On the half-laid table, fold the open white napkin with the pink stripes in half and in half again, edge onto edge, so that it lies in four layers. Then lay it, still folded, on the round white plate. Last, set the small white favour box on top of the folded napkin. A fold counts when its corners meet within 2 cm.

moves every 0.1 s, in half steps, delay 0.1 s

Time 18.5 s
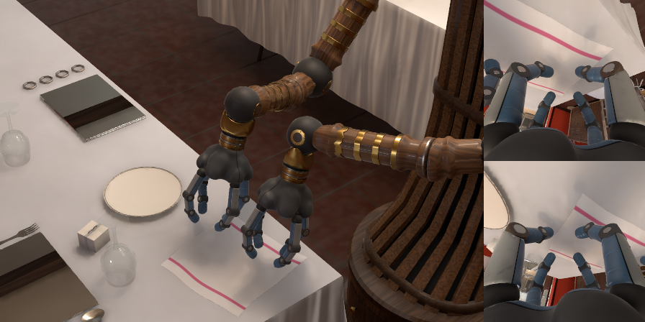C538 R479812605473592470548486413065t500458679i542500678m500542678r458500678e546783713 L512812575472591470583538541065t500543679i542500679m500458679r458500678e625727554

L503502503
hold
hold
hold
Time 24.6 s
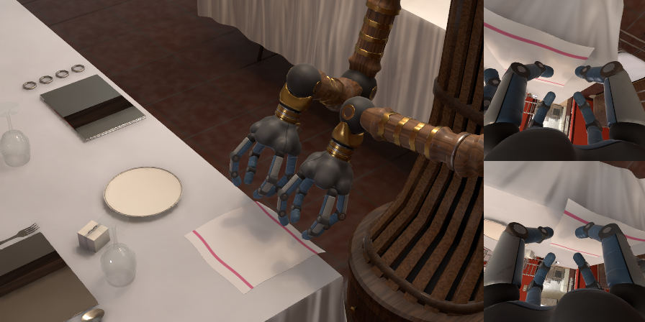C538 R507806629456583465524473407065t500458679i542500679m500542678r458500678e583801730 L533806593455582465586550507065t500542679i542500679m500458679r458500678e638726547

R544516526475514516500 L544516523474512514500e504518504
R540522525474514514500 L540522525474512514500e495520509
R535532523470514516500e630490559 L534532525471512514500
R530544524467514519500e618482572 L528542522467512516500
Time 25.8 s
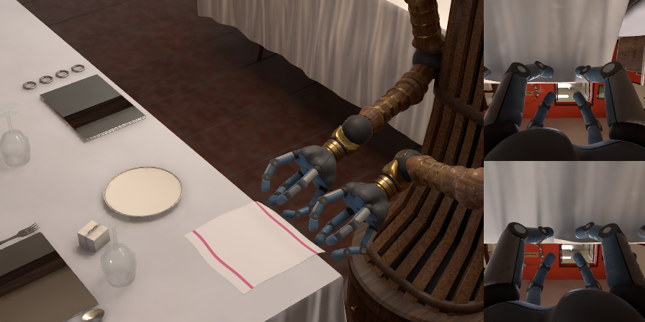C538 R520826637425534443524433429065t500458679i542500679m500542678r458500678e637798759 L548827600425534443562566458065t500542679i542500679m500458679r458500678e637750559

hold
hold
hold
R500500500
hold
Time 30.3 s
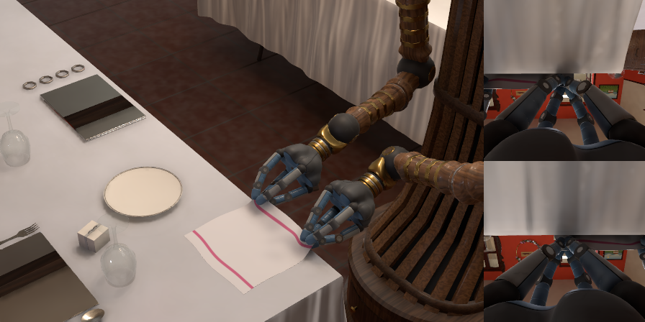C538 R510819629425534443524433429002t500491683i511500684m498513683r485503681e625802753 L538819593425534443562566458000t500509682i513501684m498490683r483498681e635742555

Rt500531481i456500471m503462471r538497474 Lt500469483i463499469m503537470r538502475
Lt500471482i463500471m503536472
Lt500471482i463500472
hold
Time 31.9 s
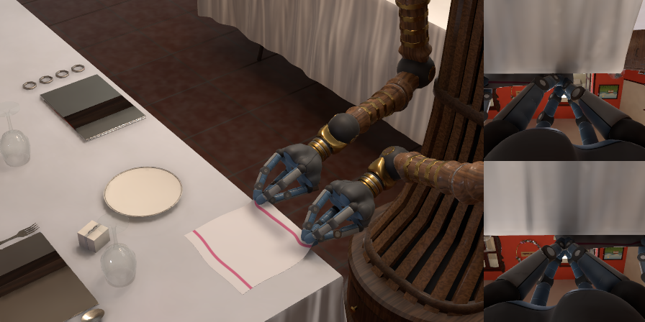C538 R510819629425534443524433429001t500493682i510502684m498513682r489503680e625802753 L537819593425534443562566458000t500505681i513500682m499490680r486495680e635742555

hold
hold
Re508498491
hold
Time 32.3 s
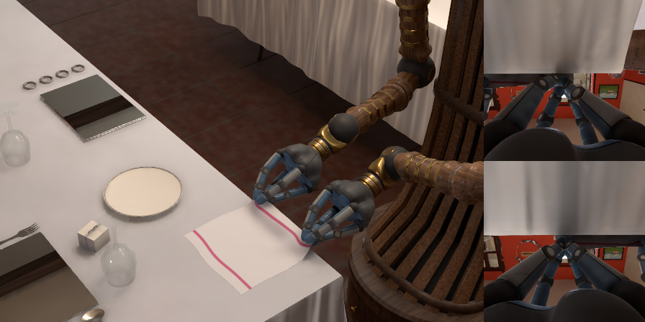C538 R510819629425534443524433429001t500493682i510502684m498513682r489503680e625802753 L538819593425534443562566458000t500505681i513500682m499490680r486495681e635742555

Re512498487
R501494501 L500494503
R496474499504498496500 L499474501504498496500
R491450495507496493500 L496450499506496490500
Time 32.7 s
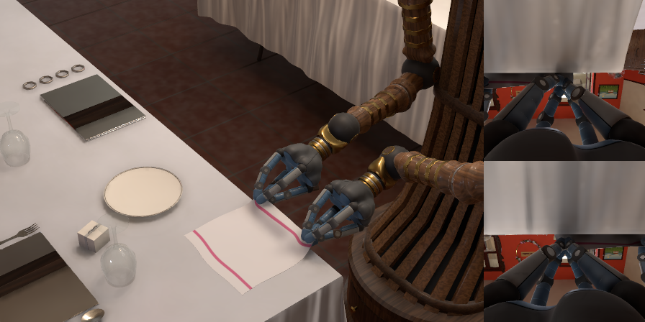C538 R510818629425535443523434429001t500493682i510502684m498513682r489503680e628802751 L538818593425535443562566458000t500505681i513500682m499490680r486495681e635742555

R485426492508494488500 L493426499510494485500e500452476
R484412488510492485500 L492410500515492484500e496446478
R479406487513488485500 L489404503515488484500e493456483
R474406485515484486500 L488406505515484484500e484468494
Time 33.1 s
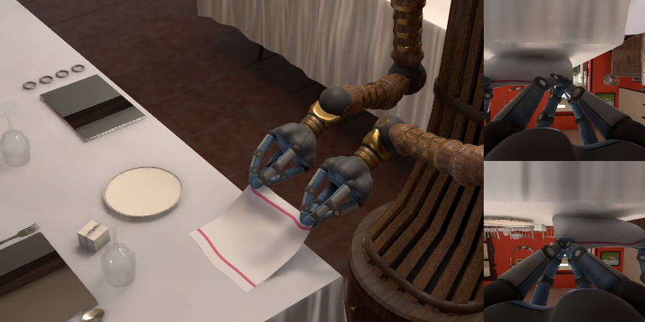C538 R507802627432545442521437426001t500493682i510502684m498513682r489503680e618804747 L536801592433548443571562468000t500505681i513500682m499490680r486495681e636733551

R465408482513476488500 L487410512517476483500e466482508
R456412480513470488500 L484414518519470485500e450498523
R454416480513466488500 L484416524518466486500e440504532
R454418480512466489500e351466448 L484418521518466486500r536505474e430486534
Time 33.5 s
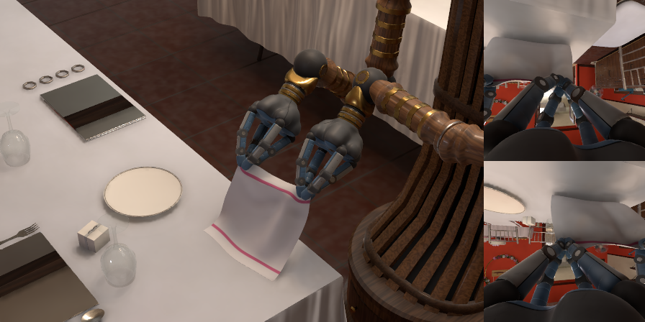C538 R499783622448557436530443424001t500493682i510502684m498513682r490504680e594804734 L534783595451563440582556491000t500505681i513500681m499490680r486495681e630729552

R455420481514466491500 L483424522516466488500e422456530
R454426483514464491500 L483428525516464488500e418430529
R456442483512460492500 L478444534516462491500e413408535
R455462487512458495500 L471462544515458495500e413406543
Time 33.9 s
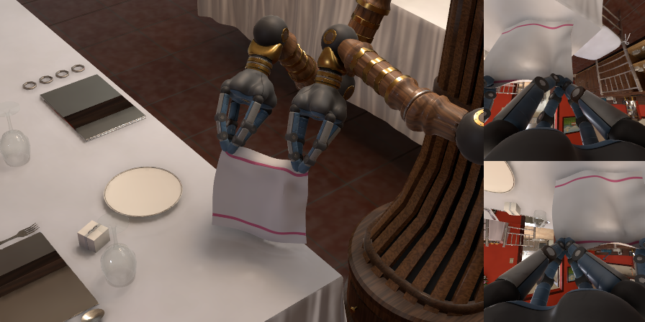C538 R490767617469566431547448429000t500493682i510502684m498513682r489504680e563795724 L530767600473575440586547520000t500504681i513500681m499490680r485495681e614720558

R454478489511456497500 L465478552514454496500e416428559
R455486487510454498500 L464486556514454499500e423450565
R457490488510454498500 L464492556514454499500e434454562
R458490487511454499500 L465492554514454499500e440460564
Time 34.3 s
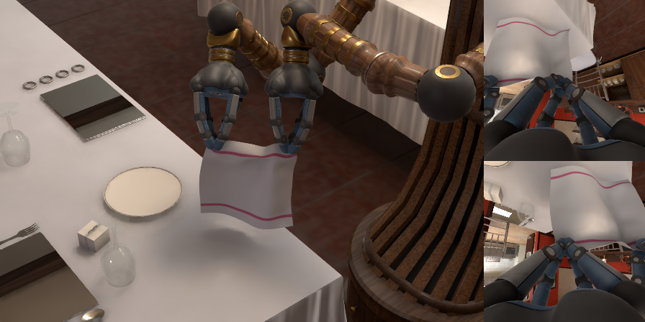C538 R481764614494572431568452444000t500493682i510502684m498513682r489504680e542782720 L523763611495582443574542553000t500504681i513500681m498490680r485496681e596703570

R458488487510454501500 L463490553516454501500e447456563
R461492490510456501500 L465494554517456502500e451458561
R466496494510458501500 L461496553516456503500
R470496497507456504500 L456500555516456506500
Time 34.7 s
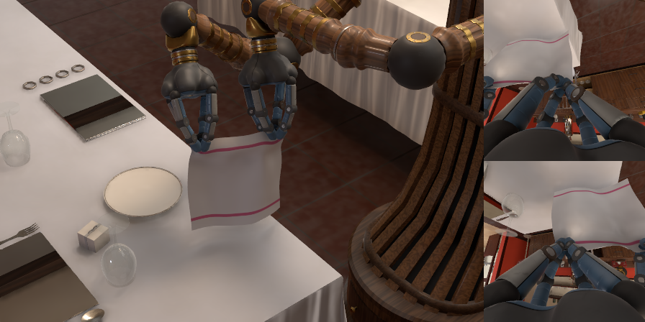C538 R473763611518577439583455468000t500493682i510502684m498513682r490504680e525768715 L515762624513588454550534579000t500505681i513500681m498490680r485496681e583694584

R474506499507458504500 L458510551516458509500
R480510496507462504500e461426481 L463512542513464509500e474434547
R498520485506472505500e471444490 L484518515509476505500e489428522
R515526474504484504500e485468492 L500508497506488505500
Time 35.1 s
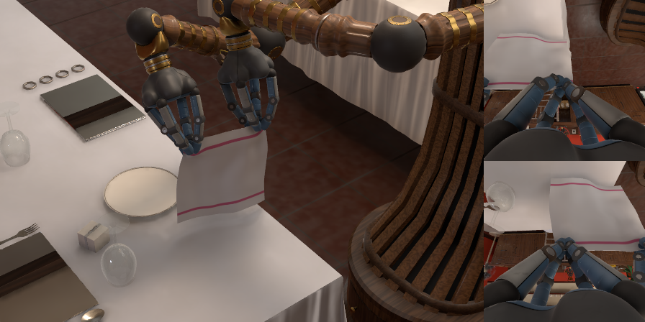C538 R467765610534581452591458493000t500493682i510502684m498513682r490504680e515752711 L506764634521592468523528593000t500504681i513500681m498490680r485496681e576691596

R517522475e494488495 L508510494
hold
R503500500
R503500503499500501500
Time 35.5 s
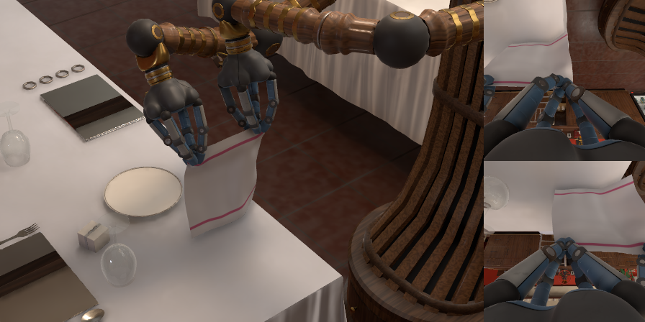C538 R470769607535582455591459496000t500493682i510502684m498513682r490504680e513748710 L506766634520593471520525595000t500504681i513500681m498490680r485496681e577688595

L503498500
hold
hold
R504496498
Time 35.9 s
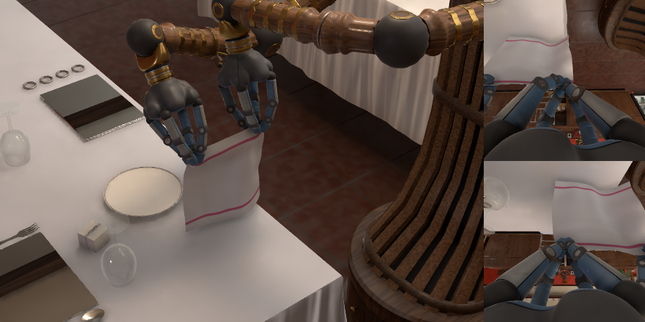C538 R470769607535582454591459497000t500493682i510502684m498513682r490504680e513748710 L506766634520593471520525595000t500504681i513499681m498490680r485496681e577688595

R507496495 L505498497
L505498497
R506496500
hold
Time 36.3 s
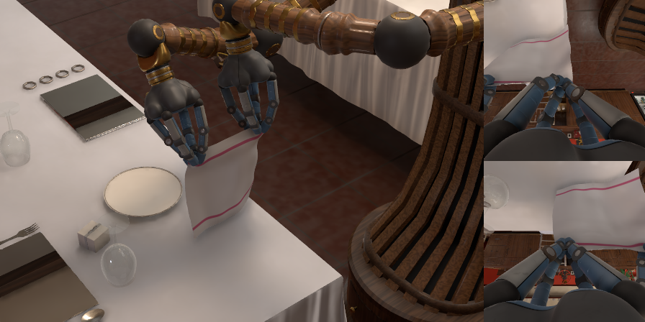C538 R470769606535582454591460497000t500493682i510502684m498513682r490504680e513748710 L506766633520593471520525595000t500505681i513500681m498490680r485496681e577688594

hold
hold
hold
L504498498
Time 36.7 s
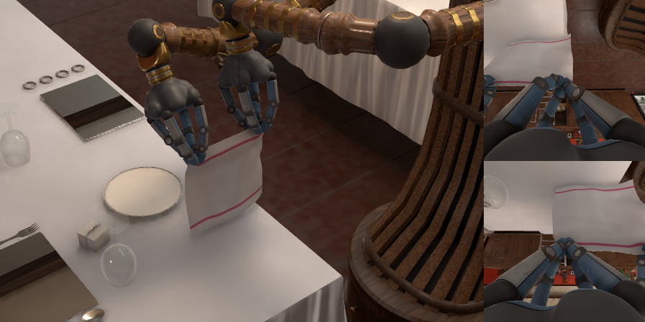C538 R470769607535582454591459497000t500493682i510502684m498513682r490504680e513749710 L506766633520593471520525595000t500505681i513500681m498490680r485496681e577688594

hold
hold
R503498500
hold
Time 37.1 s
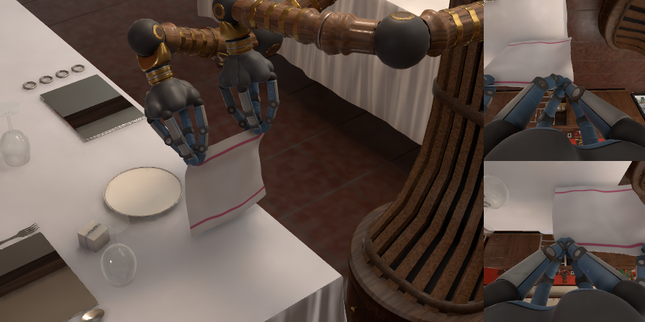C538 R470769607535582454591459497000t500493682i510502684m498513682r490504680e513749710 L506766633520593471520525595000t500504681i513499681m498490680r485496681e577688594

hold
hold
hold
hold
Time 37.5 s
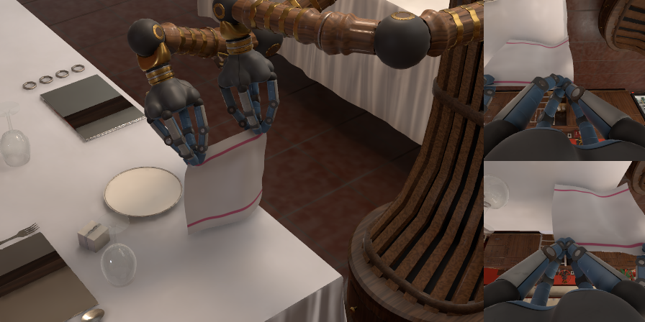C538 R470769607535582454591459497000t500493682i510502684m498513682r490504680e513748710 L507766633520593471520525595000t500504681i513500681m498490680r485496681e577688594

hold
hold
hold
hold
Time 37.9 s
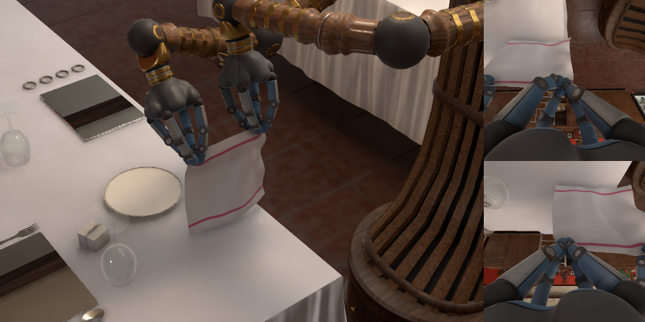C538 R470769607535582454591459497000t500493682i510502684m498513682r490504680e513748710 L507766633520593471520525595000t500504681i513499681m498490680r485496681e577688594

hold
hold
hold
hold
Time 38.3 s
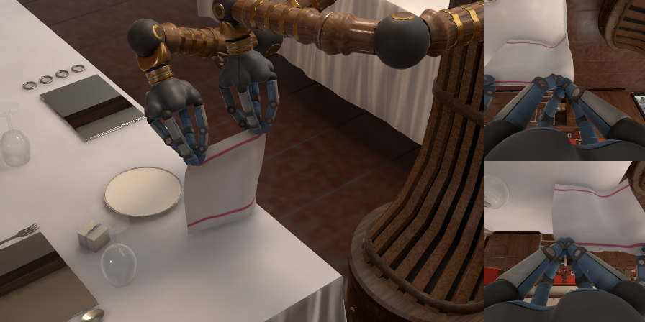C538 R470769607535582454591459497000t500493682i510502684m498513682r490504680e513748710 L507766633520593471520525595000t500505681i513500681m498490680r485495681e577688594

hold
hold
hold
hold
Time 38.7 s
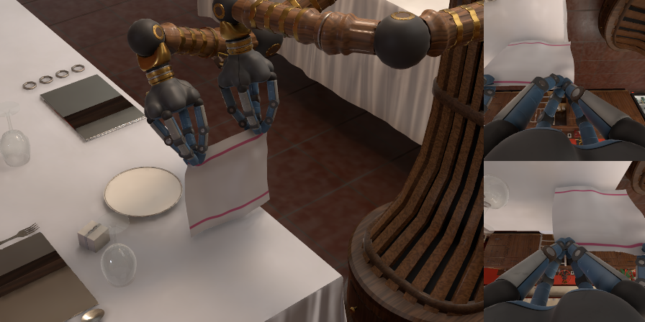C538 R470769607535582454591459497000t500493682i510502684m498513682r490504680e513748710 L507766633520593471520525595000t500505681i513499681m498490680r485495681e577688594

hold
hold
hold
hold
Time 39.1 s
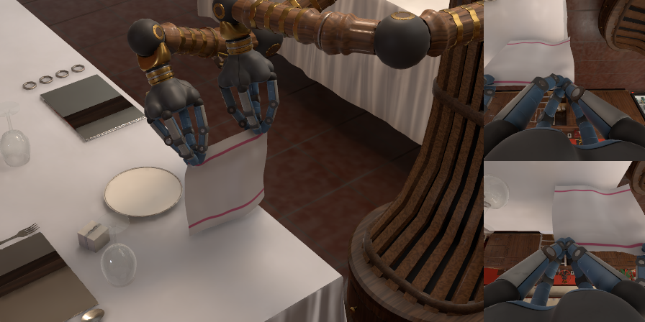C538 R470769607535582454591459497000t500493682i510502684m498513682r490504680e513748710 L507766633520593471520525595000t500505681i513499681m498490680r485495681e577688594

hold
hold
hold
hold
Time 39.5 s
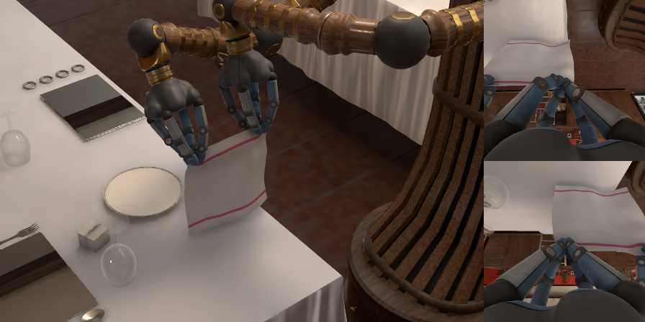C538 R470769607535582454591459497000t500493682i510502684m498513682r490504680e513748710 L507766633520593471520525595000t500505681i513499681m498490680r485495681e577688594

hold
hold
hold
hold
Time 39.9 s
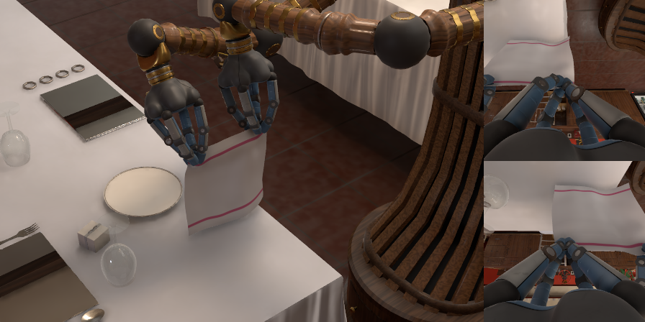C538 R470769607535582454591459497000t500493682i510502684m498513682r490504680e513748710 L507766633520593471520525595000t500505681i513499681m498490680r485495681e577688594

hold
hold
hold
hold
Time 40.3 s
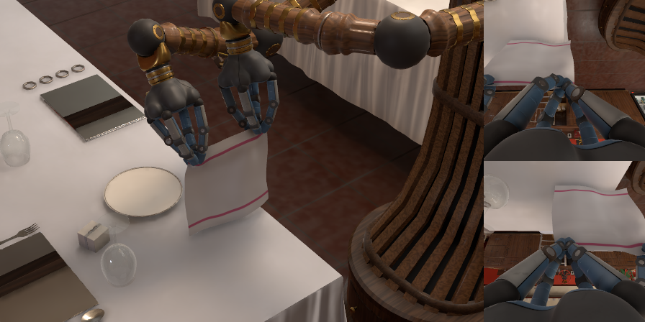C538 R470769607535582454591459497000t500493682i510502684m498513682r490504680e513748710 L507766633520593471520525595000t500505681i513499681m498490680r485495681e577688594

hold
hold
hold
hold
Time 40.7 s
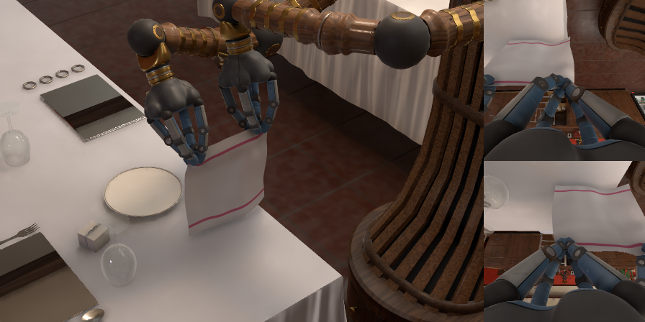C538 R470769607535582454591459497000t500493682i510502684m498513682r490504680e513748710 L507766633520593471520525595000t500505681i513499681m498490680r485495681e577688594

hold
hold
hold
hold
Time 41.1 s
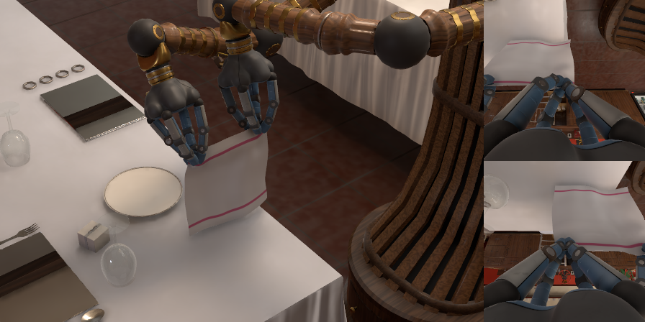C538 R470769607535582454591459497000t500493682i510502684m498513682r490504680e513748710 L507766633520593471520525595000t500505681i513499681m498490680r485495681e577688594

hold
hold
hold
hold
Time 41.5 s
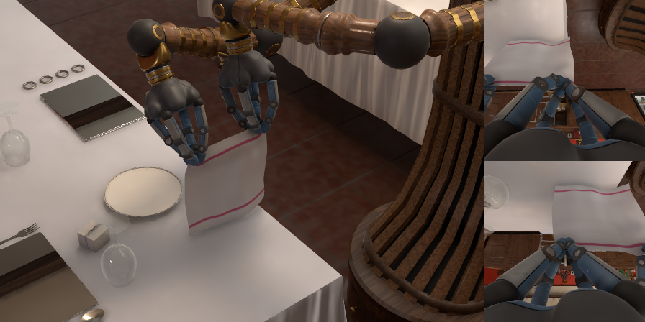C538 R470769607535582454591459497000t500493682i510502684m498513682r490504680e513748710 L507766633520593471520525595000t500505681i513500681m498490680r485495681e577688594

hold
hold
hold
hold
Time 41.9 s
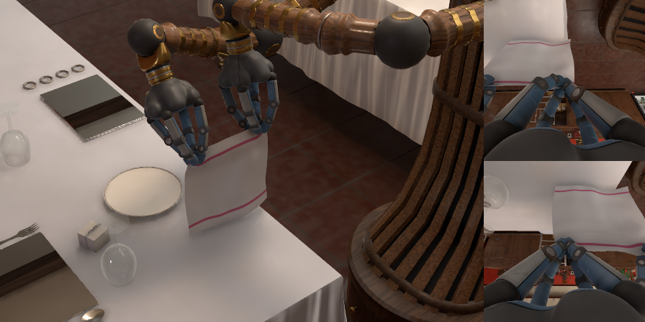C538 R470769607535582454591459497000t500493682i510502684m498513682r490504680e513748710 L507766633520593471520525595000t500505681i513499681m498490680r485495681e577688594

hold
hold
hold
hold
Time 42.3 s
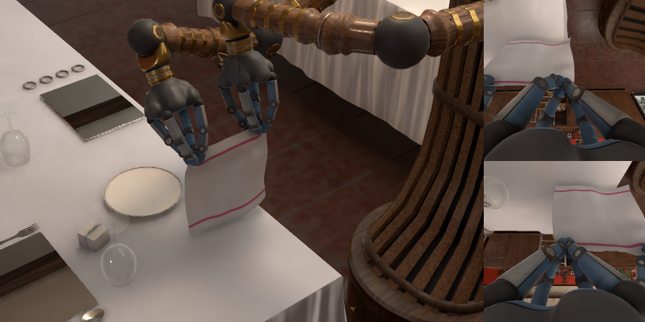C538 R470769607535582454591459497000t500493682i510502684m498513682r490504680e513748710 L507766633520593471520525595000t500505681i513499681m498490680r485495681e577688594

hold
hold
hold
hold
hold
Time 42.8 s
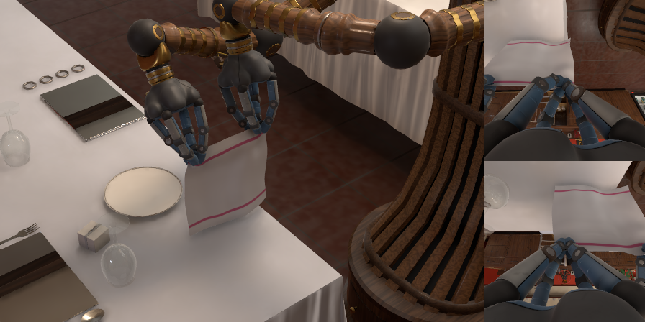C538 R470769607535582454591459497000t500493682i510502684m498513682r490504680e513748710 L507766633520593471520525595000t500505681i513500681m498490680r485495681e577688594

hold
R507502495 L509506492500498500500
R512506489 L517516481501496501500
R521514476 L526526467501496501500
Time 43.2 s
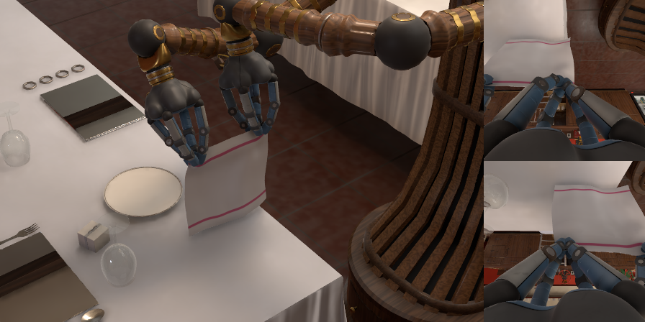C538 R471769606535582454591459497000t500493682i510502684m498513682r490504680e513749710 L507767632521593471519525595000t500505681i513500681m498490680r485495681e578688593

R529522464 L533530457501496501500
R537530455 L538534451e528518453
R541534448 L542536447e533512454
R542540449 L541540448
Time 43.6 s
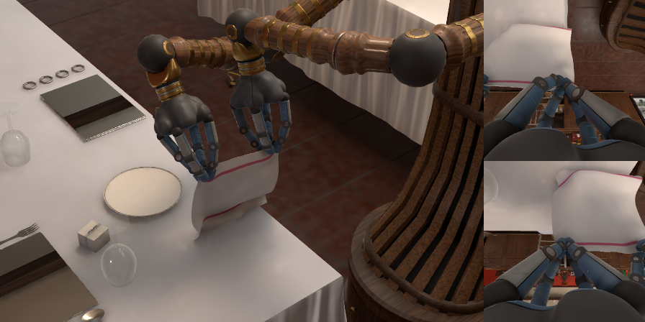C538 R477775597535582454591459497000t500493682i510502684m498513682r490504680e516751706 L515775622520594472517525595000t500505681i513500681m498490680r485495681e583692584

R540546452 L540546452
R537548455 L538550454
R538548454 L536550454e529522467
R538550454500502500500 L537548453
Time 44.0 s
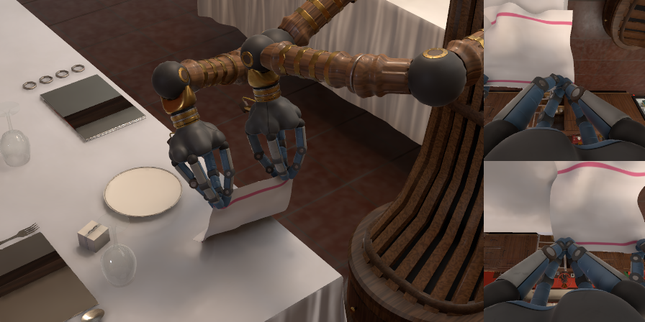C538 R485786587535582454591459497000t500493682i510502684m498513682r490504680e521754701 L523786611520594472517525595000t500505681i513500681m498490680r485495681e591696574

R537548455 L538546454
R538540454 L538542454
R537534453 L537534453
R537530453 L538532451e535512470
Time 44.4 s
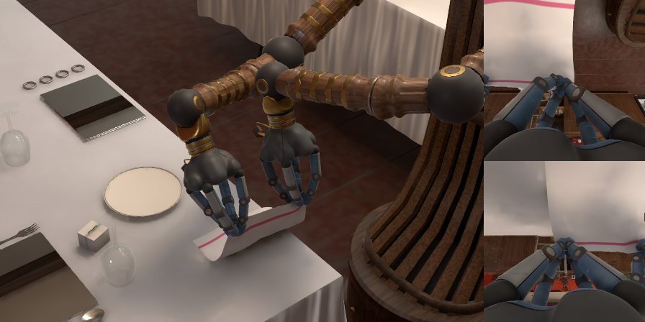C538 R493796576535582455591459496000t500493682i510502684m498513682r490504680e525756695 L531796601520594472517525595000t500505681i513500681m498490680r485495681e599701566

R538530454 L540532452e532510473
R538530454499500501500 L537530453e534514474
R537528455 L537528455e537516474
R532522461 L532524461e529510480
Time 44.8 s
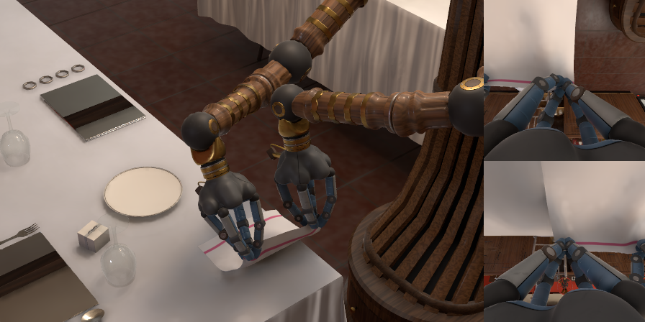C538 R501804565535582455591459496000t500493682i510502684m498513682r490504680e530755688 L539803590521594472517525595000t500505681i513500681m498490680r485495681e608703559

R525518472 L524518470
R513508488 L513508485
hold
R502498504
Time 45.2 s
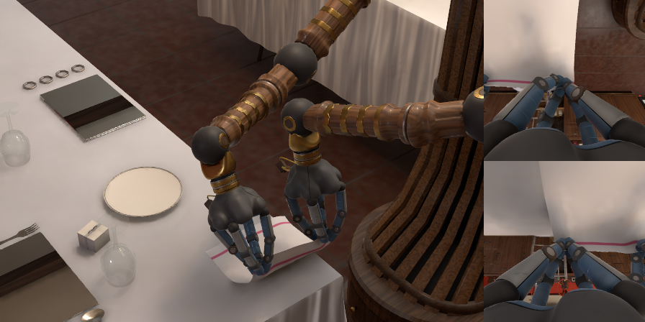C538 R506807559535582454591459496000t500493682i510502684m498513682r490504680e532754683 L543807584520594472517524595000t500504681i513500681m498490680r485495681e614704555

hold
hold
hold
R499498504 L500498503
R499498507 L498498506
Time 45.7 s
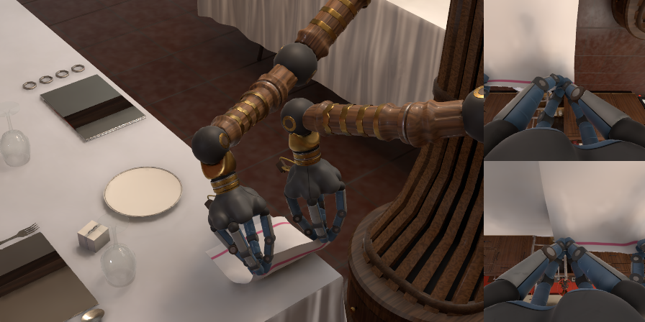C538 R506807560535582454591459496000t500493682i510502684m498513682r490504680e533754683 L543807584520594472517525595000t500504681i513500681m498490680r485495681e614704555

hold
hold
hold
hold
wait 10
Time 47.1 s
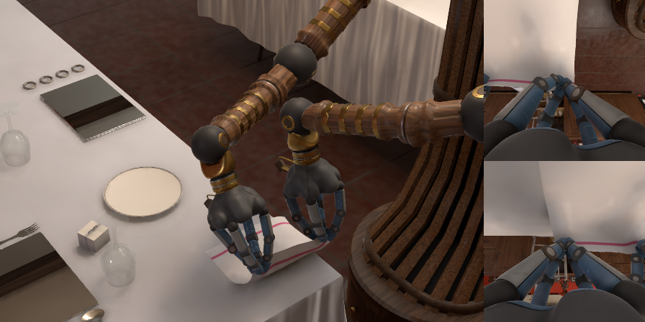C538 R505807560535582454591459496000t500493682i510502684m498513682r490504680e532755684 L543807585520594472517525595000t500504681i513500681m498490680r485495681e613705555

hold
hold
hold
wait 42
R490490518 L490490518
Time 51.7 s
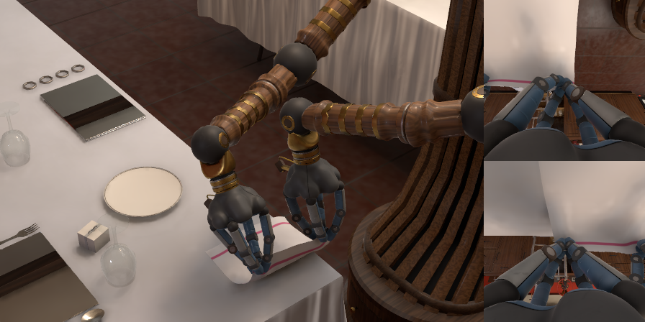C538 R505807560535582454591459496000t500493682i510502684m498513682r490504680e532755684 L543807585520594472517525595000t500504681i513500681m498490680r485495681e613705555

R478482534 L478484534
R467478546 L467480549
R463482553 L462482555e454500537
R462496555 L461498556e447504544
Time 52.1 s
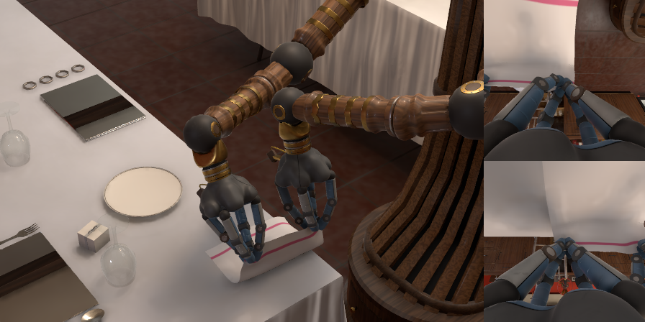C538 R500804567534582454591459496000t500493682i510502684m498513682r490504680e530756688 L537804593520594472517524596000t500504681i513500681m498490680r485495681e608705559

R465514552 L463514553
R466522547 L466524550
R467524546 L469524544
R474526538 L475526537
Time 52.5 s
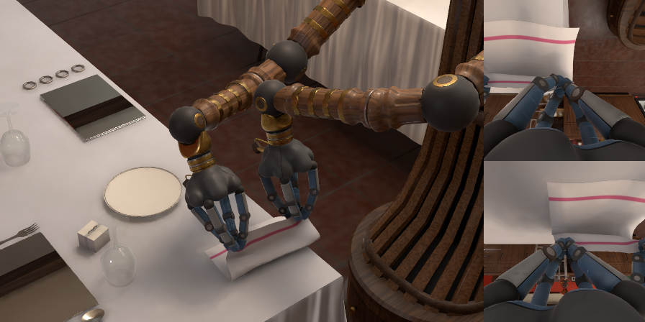C538 R491807578535582454591459496000t500493682i510502684m498513682r490504680e528759695 L528807604521594472517525595000t500504681i513500681m498490680r485495681e598707568

R481528531 L481528531
R486528525 L486530525e479518530
R489528522 L488528519
R490524518 L491522516
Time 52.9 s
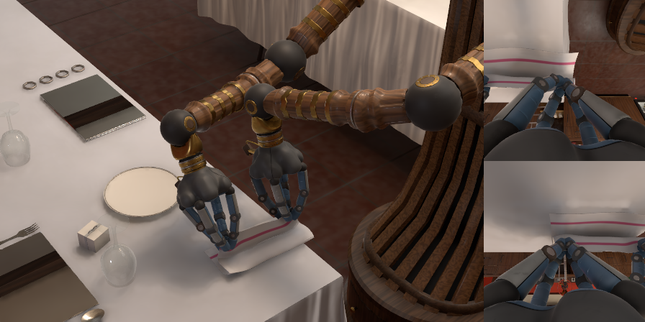C538 R487814585535582454591459496000t500493682i510502684m498513682r490504680e527761699 L524814610521594472517525595000t500504681i513500681m498490680r485495681e592712575

R494518513 L495518512
R499512507 L498510506
hold
R503496500
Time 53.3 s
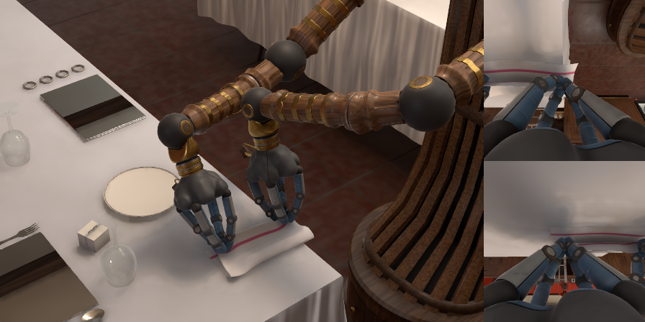C538 R485818587535582454591459496000t500493682i510502684m498513682r490504680e527762701 L522817612521594472517525595000t500504681i513500681m498490680r485495681e590715579

hold
hold
L501498501
hold
hold
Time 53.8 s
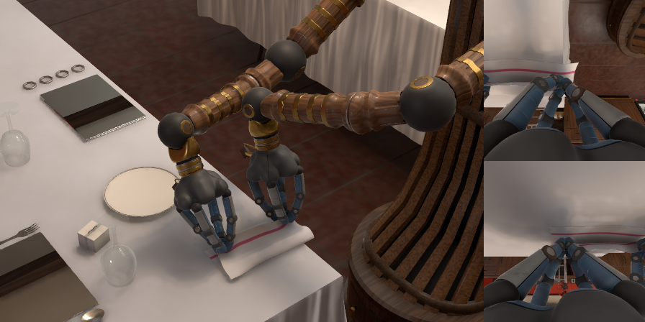C538 R485818587535582454591459496000t500493682i510502684m498513682r490504680e527762701 L522817612521594472517525595000t500504681i513500681m498490680r485495681e590715578

hold
hold
hold
hold
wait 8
